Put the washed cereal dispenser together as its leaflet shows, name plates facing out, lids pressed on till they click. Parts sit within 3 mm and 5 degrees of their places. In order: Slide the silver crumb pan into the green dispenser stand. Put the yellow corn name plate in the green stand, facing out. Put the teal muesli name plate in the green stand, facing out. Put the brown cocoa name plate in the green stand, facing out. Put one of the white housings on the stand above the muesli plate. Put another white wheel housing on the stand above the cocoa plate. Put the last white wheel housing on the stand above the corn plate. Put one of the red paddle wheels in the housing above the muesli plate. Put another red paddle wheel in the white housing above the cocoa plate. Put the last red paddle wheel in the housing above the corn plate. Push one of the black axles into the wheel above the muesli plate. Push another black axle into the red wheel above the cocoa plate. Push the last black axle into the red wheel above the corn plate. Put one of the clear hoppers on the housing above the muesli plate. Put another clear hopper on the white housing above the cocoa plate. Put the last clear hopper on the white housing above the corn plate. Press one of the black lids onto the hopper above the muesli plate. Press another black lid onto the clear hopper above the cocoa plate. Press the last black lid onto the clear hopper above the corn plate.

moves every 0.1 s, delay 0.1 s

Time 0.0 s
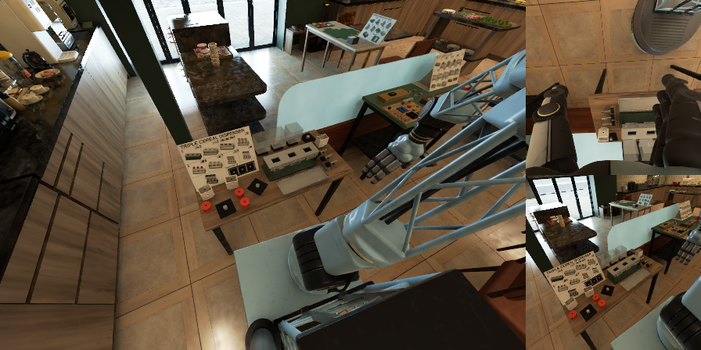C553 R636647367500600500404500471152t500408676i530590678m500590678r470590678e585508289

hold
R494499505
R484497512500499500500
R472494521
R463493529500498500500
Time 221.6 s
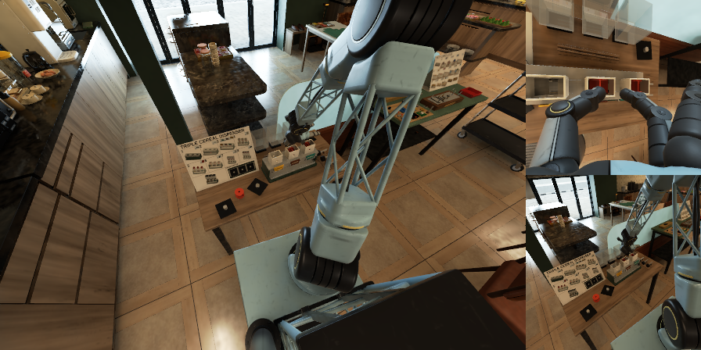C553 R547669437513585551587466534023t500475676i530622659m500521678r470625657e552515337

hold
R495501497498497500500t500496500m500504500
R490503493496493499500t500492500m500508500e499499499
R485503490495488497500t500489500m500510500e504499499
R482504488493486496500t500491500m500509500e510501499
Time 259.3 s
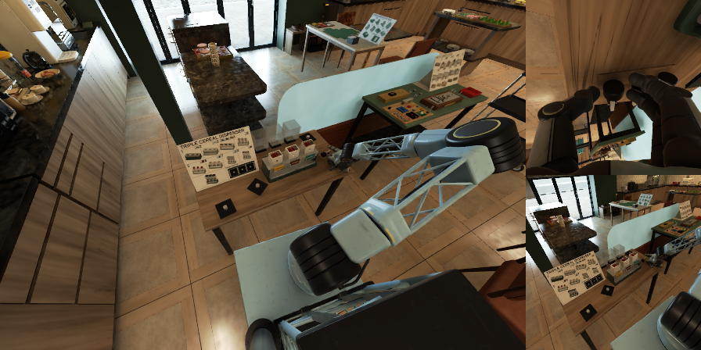C553 R625722438518587547442471576046t500464676i530534678m500533678r470625657e642578331

hold
hold
Rt500501500i500498500m500498500
Rt500505500i500495500m500495500
Rt500508500
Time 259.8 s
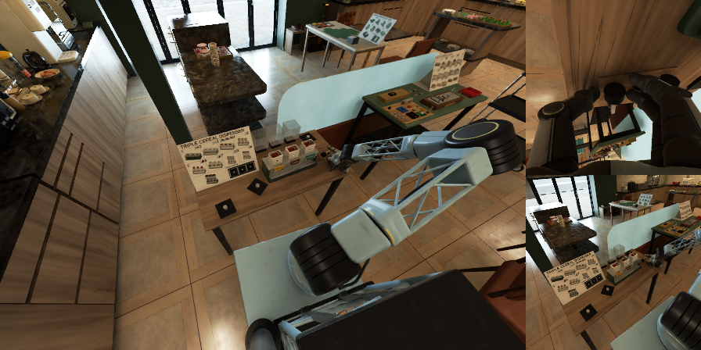C553 R625724438518587547442471576045t500465676i530533678m500532678r470625657e642580331

Rt500505500i500495500m500495500
Rt500505500i500495500m500501500
Rt500504500i500495500
Rt500504499i500498499m500496499r500499501
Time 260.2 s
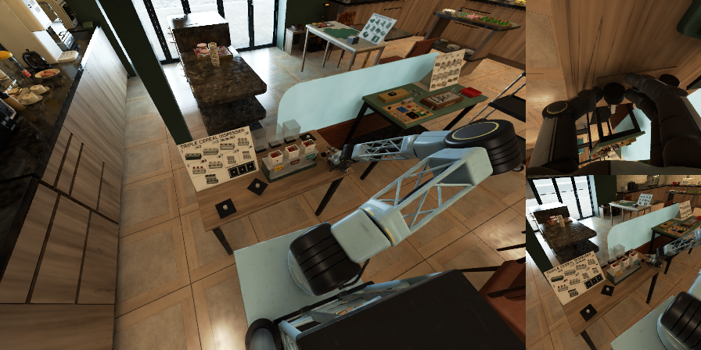C553 R625723438518587547442471576037t500471676i530527678m500531678r470625657e642580331

Rt500510497i500493498m500488497r500494505
Rt500517494i500488496m500481495r500493506
Rt500518493i500488495m500481494r500493506
Rt500518494i500490497m500479494r500492506
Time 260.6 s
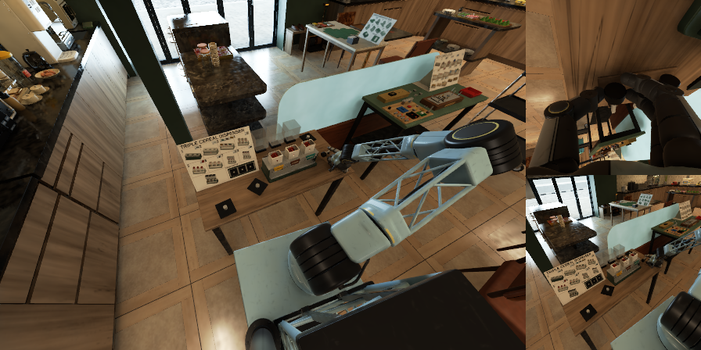C553 R625724438518587547442471576033t500474675i530517675m500530678r470619662e642580331

Rt500516494i500496499m500480494r500492506
Rt500514496i500500501m500480495r500492506
Rt500512496i500502501m500483495r500492505
Rt500510497i500503501m500484496r500492505
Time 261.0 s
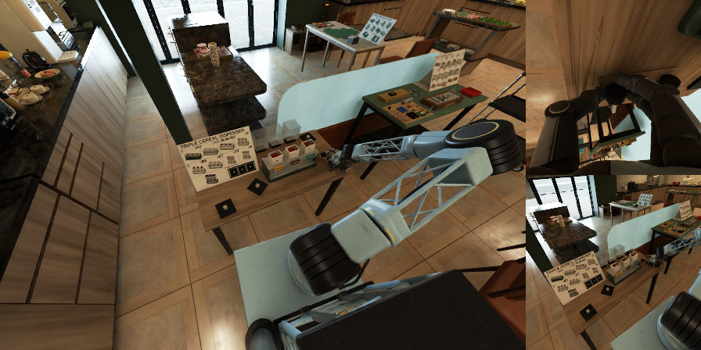C553 R625724438518587547442471576032t500475675i530512674m500531679r470611668e642580331

Rt500509497i500504501m500485496
Rt500508498i500504502m500486497r500494503
Rt500507498
Rm500484496r500496502
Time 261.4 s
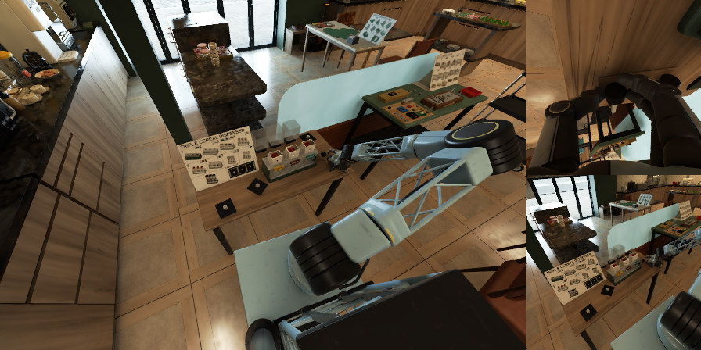C553 R625724438518587547442471576033t500475675i530516675m500531679r470602673e642580331

R500499500i500501500m500485496r500496502
R500492500t500507498i500502500m500487497r500496502
R499485500t500506498m500488497
R499484500m500487496r500497501e495486497
R500489500m500486496e497490497
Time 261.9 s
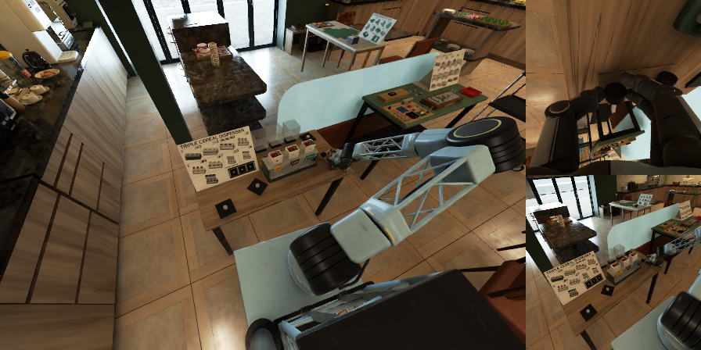C553 R625721438518586547442471576033t500474675i530518676m500531679r470597676e641576331

R501495500t500508498i500499500m500485496e498495499
R500498500t500510497i500498499e499498500
Rm500485496
hold
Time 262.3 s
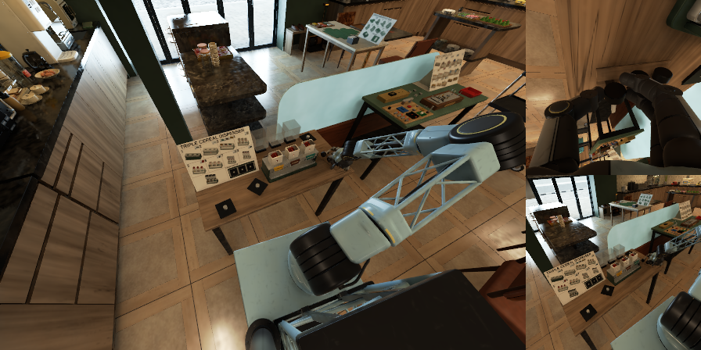C553 R625717438518587547442471576033t500474676i530517675m500530678r470595676e640574330

Ri500499500
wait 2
R497496498501496502500
R494492497503492504500
R491487495504488506500
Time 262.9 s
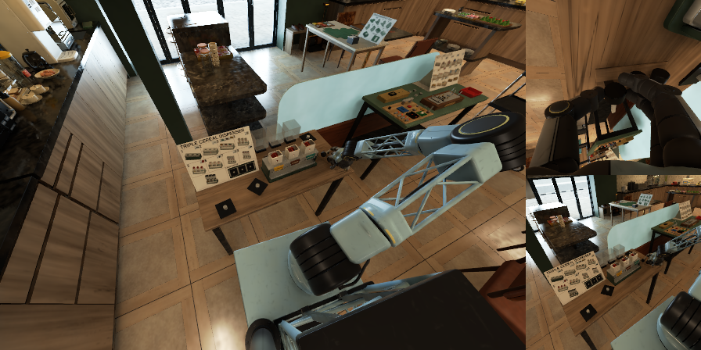C553 R624717437515586548440469574033t500474675i530516675m500530678r470595676e640573329

R488485495505485507500e497480486
R487483495506484508500t500509498i500501501m500486497e491475491
R486482494506483509500
R486483493505483510500t500508498
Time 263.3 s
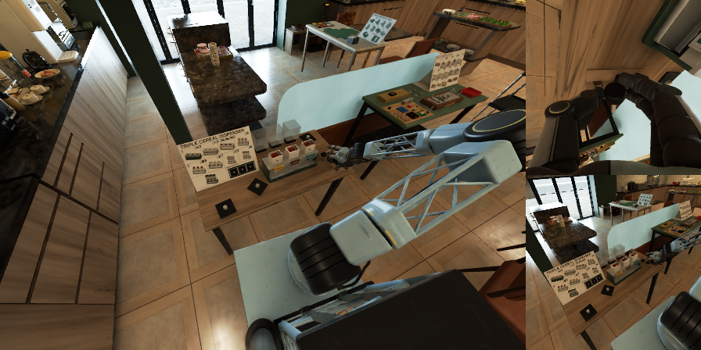C553 R619710436496583556430458557033t500474676i530517676m500530679r470595676e640566324

R487484494504483511500i500501500m500488497
R487483496504482511500t500506498i500502500m500489497
R486482496504482511500t500505498
R486482495503483511500i500502501m500490498
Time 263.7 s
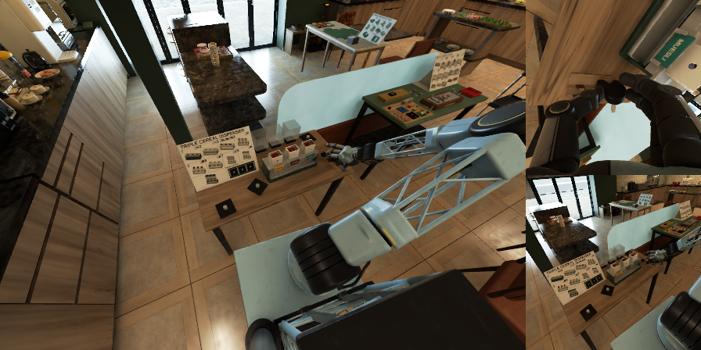C553 R612703433470577557425444536033t500474676i530518676m500530679r470595676e637559322

R486483495503483511500m500489497
R486484495502483511500t500507498m500488497
R486484495502483512500t500508498i500499500
R486483496501483512500i500498499m500487497
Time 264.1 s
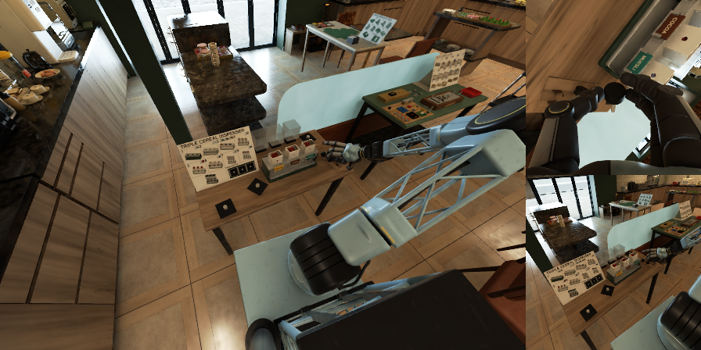C553 R606695431446568550429432516033t500473676i530520677m500530679r470595676e635559323

R486483496500483512500
R485483496500483512500
R485483496500483512500m500489497
R485484497499483513500e501518518
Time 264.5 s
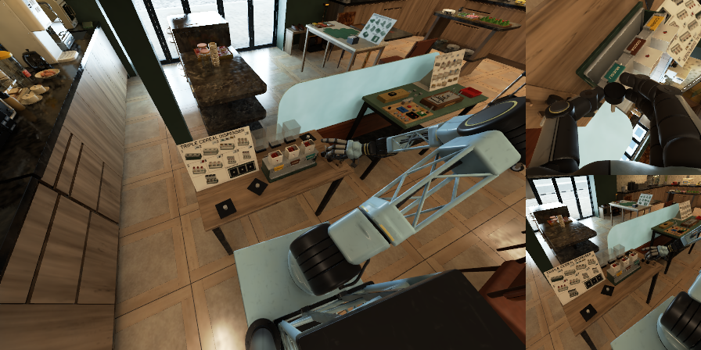C553 R599688429426557535439421499033t500473676i530518676m500529679r470595676e636563327

R485486497498484512500
R486491498498486511500t500507498i500501500
R488495498498488509500
R491499498498491507500
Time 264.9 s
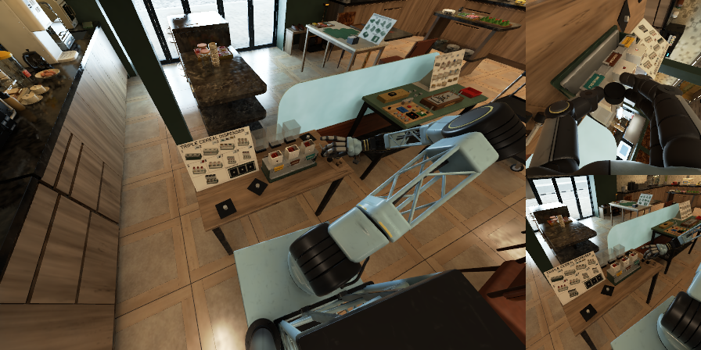C553 R593682428412545516453412490033t500473676i530518676m500530679r470595676e636570334

R492502499499493506500
R491508498498492506500
R491515498498491507500
R491525498498491506500
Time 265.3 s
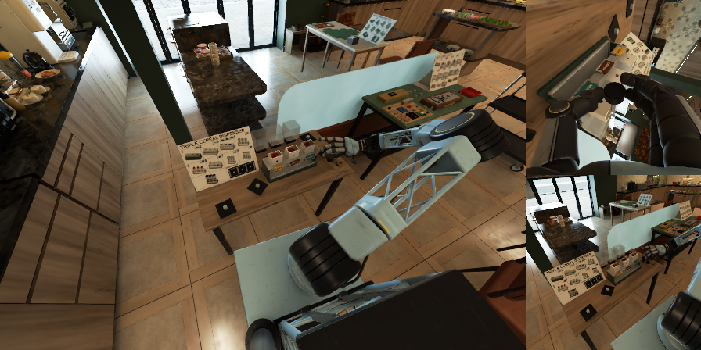C553 R590684427407537504463408487033t500473676i530519676m500530679r470595676e637578339

R492530498498493505500
R494525499498496504500
R496516500499497502500
R499507500
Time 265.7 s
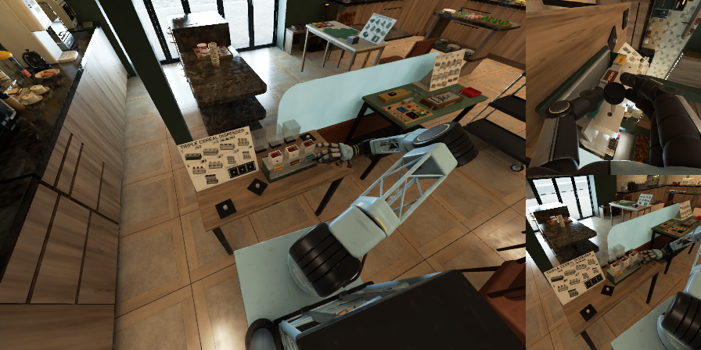C553 R587695426405530495471405487033t500473676i530519676m500530679r470595676e638593346

R500502499500500500500
R500500499
hold
hold
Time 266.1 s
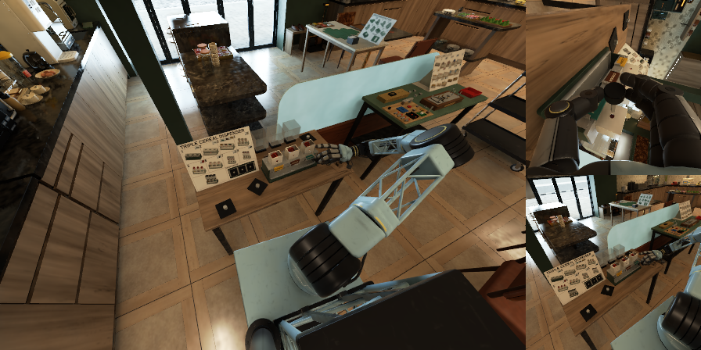C553 R587696426405530495471405486033t500473676i530519676m500530679r470595676e638595347

hold
hold
R499500506500499500500
R497500511
R496501512
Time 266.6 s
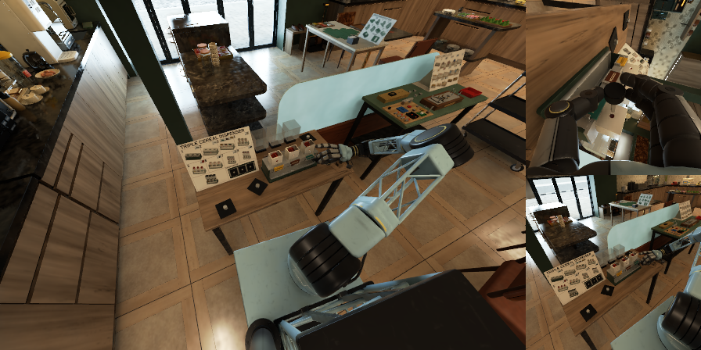C553 R587696427405530494471405486033t500473676i530519676m500530679r470595676e637595348

R496500509501500499500
R497498505502500496500t500508498i500499500m500488497
R498497503504500491500
R498497501506500487500
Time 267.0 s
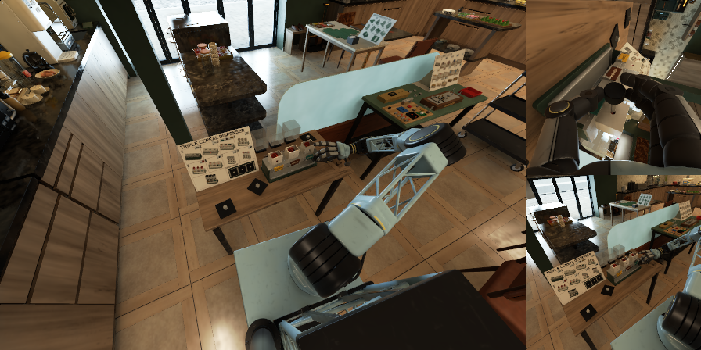C553 R585696430406532494469406485033t500473676i530519676m500529679r470595676e635595350

R498496500508500484500
R498496500508500482500
R498496500507500484500
R499498501502500495500t500506498i500501500m500489497
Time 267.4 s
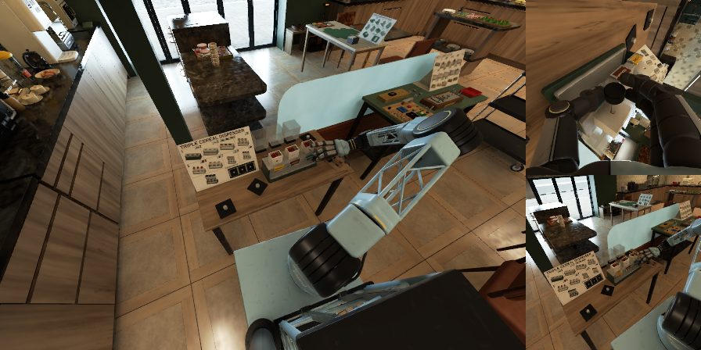C553 R585695431415552498450417476033t500473676i530518676m500529679r470595676e632580348

R501501502496500508500m500490497e503517506
R502504502493500515500
R501504502493500517500t500507498m500489497
R500503501493500515500t500508498m500488497
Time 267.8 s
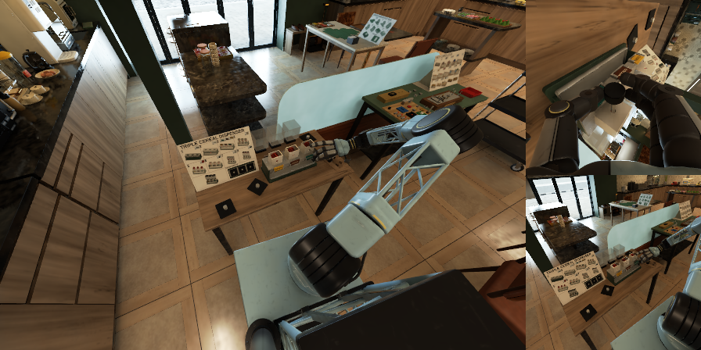C553 R584695431412548497454414478033t500473676i530519676m500529679r470595676e632583349

R500502501495500511500i500499500
R499500501500500501500
R498498500504500491500
R498496499507500486500
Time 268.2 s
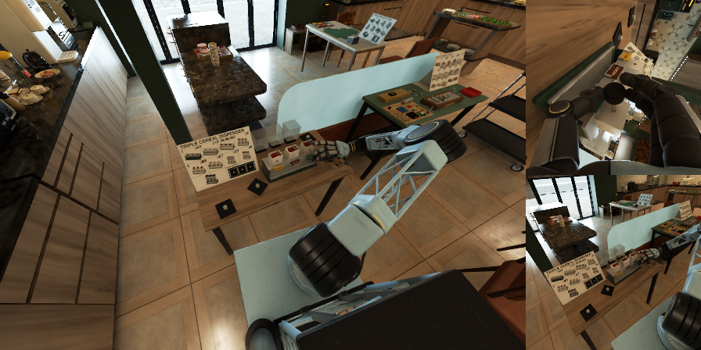C553 R584696432407536495466408483033t500473676i530518676m500529679r470595676e634593351

R498496499507500484500
R499496499507500484500
R498496500507500484500
R498497500508500484500t500507498i500501500m500489497
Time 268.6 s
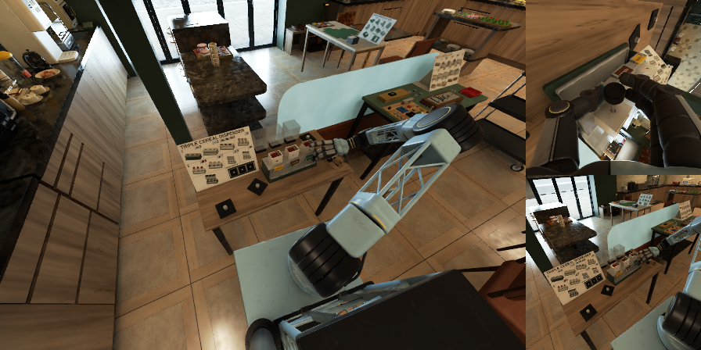C553 R584695432416555499447419475033t500473676i530518676m500529679r470595676e630578348

R498496499508500483500
R497496499507500483500
R497496499507500484500
R497497499507500484500
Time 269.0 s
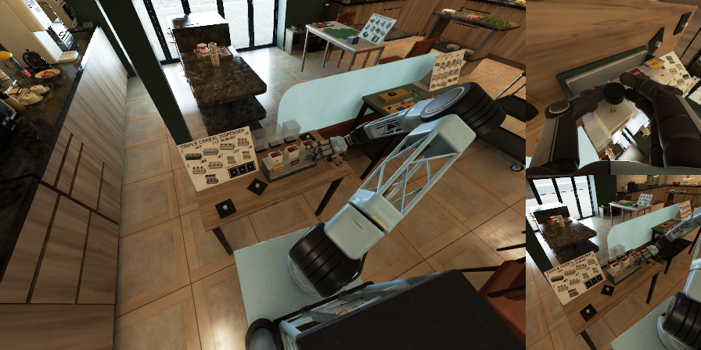C553 R584694432431573506430437467033t500473676i530519676m500529679r470595676e623563346

R498497499507500484500
R496498499507500483500t500508498m500488497
R497498500506500485500e473473499
R499498500502500495500
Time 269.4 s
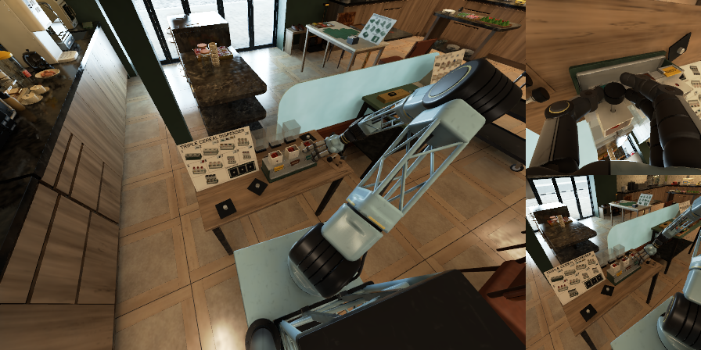C553 R583694432450585515418458461033t500473676i530519676m500529679r470595676e614550343

R501499501498500505500
R502502501
R500500502500499501500
R497499501501499498500
